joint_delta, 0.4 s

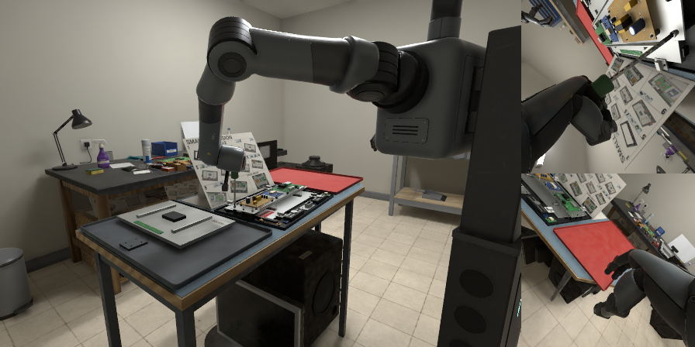R joints -35 105 3 84 -27 44 103, 470 -515 184, 0 0 -100, 84 54 0, 63, tips 16 7 123, 27 86 125, 6 86 125, -16 86 121. L joints 79 85 -117 97 -98 -35 101, 626 283 180, 99 11 -13, -9 99 13, 0, tips 23 -35 95, 24 -40 69, 6 -38 66, -13 -38 59. Torso joints 736. Base. Camera -272 773 370, 79 -58 -22, -59 -81 -1

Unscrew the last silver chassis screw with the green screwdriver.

R499499502500499500501499t500501500i500499500m500501500r500500500 L445509533547706485303500t500499499i500500497m500498495r500498498 B500500500
